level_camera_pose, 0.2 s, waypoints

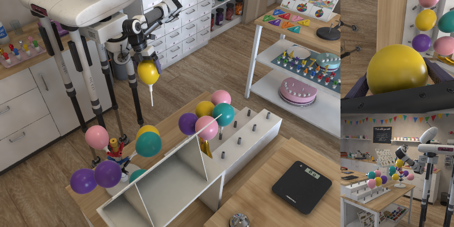R -137 805 1116, 25 96 -10, 85 -27 -45, 105. Base. Camera 2004, -3 70 72, 100 5 0
R466701529525596490585473455105 B500500500

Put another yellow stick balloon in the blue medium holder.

R455707520516597484592480468100
